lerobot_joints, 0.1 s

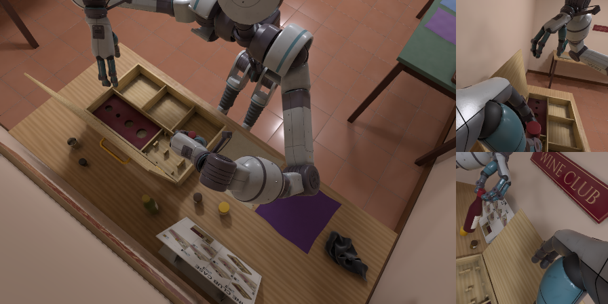R joints 108 62 -43 121 97 -94 22, 555 -235 1349, 1 0 -100, 79 61 0, 104, tips 22 -4 153, 30 121 155, 6 121 154. L joints 89 40 -33 101 119 -97 12, 578 125 1296, -57 -26 -78, -40 92 -2, 18, tips 22 -40 152, 28 -80 154, 6 -77 153. Torso joints 480. Base. Camera 906 426 2197, -36 -18 -91, -59 80 8
{"right_j1.pos": 108.3, "right_j2.pos": 61.9, "right_j3.pos": -42.6, "right_j4.pos": 121.0, "right_j5.pos": 96.8, "right_j6.pos": -93.6, "right_j7.pos": 22.1, "right_grip.pos": 88, "right_thumb_x.pos": 21.6, "right_thumb_y.pos": -3.7, "right_thumb_z.pos": 153.0, "right_index_x.pos": 29.9, "right_index_y.pos": 121.0, "right_index_z.pos": 154.5, "right_middle_x.pos": 5.8, "right_middle_y.pos": 121.1, "right_middle_z.pos": 154.4, "left_j1.pos": 89.3, "left_j2.pos": 40.4, "left_j3.pos": -32.6, "left_j4.pos": 100.9, "left_j5.pos": 119.4, "left_j6.pos": -97.3, "left_j7.pos": 12.2, "left_grip.pos": 15, "left_thumb_x.pos": 21.9, "left_thumb_y.pos": -40.5, "left_thumb_z.pos": 151.9, "left_index_x.pos": 28.0, "left_index_y.pos": -79.9, "left_index_z.pos": 154.1, "left_middle_x.pos": 5.8, "left_middle_y.pos": -77.1, "left_middle_z.pos": 153.3, "t1.pos": 479.7, "forward.pos": 0.0, "left.pos": 0.0, "turn_left.pos": 0.0}

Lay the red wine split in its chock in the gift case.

{"right_j1.pos": 104.7, "right_j2.pos": 64.5, "right_j3.pos": -40.4, "right_j4.pos": 122.3, "right_j5.pos": 103.2, "right_j6.pos": -91.1, "right_j7.pos": 17.3, "right_grip.pos": 82, "right_thumb_x.pos": 21.6, "right_thumb_y.pos": 3.3, "right_thumb_z.pos": 154.0, "right_index_x.pos": 29.9, "right_index_y.pos": 117.0, "right_index_z.pos": 155.5, "right_middle_x.pos": 5.8, "right_middle_y.pos": 119.1, "right_middle_z.pos": 154.4, "left_j1.pos": 90.1, "left_j2.pos": 38.8, "left_j3.pos": -33.1, "left_j4.pos": 101.9, "left_j5.pos": 120.8, "left_j6.pos": -98.1, "left_j7.pos": 12.5, "left_grip.pos": 2, "left_thumb_x.pos": 26.7, "left_thumb_y.pos": -69.7, "left_thumb_z.pos": 140.8, "left_index_x.pos": 28.6, "left_index_y.pos": -54.9, "left_index_z.pos": 144.2, "left_middle_x.pos": 6.5, "left_middle_y.pos": -70.0, "left_middle_z.pos": 150.6, "t1.pos": 479.7, "forward.pos": 0.1, "left.pos": 0.1, "turn_left.pos": 0.0}
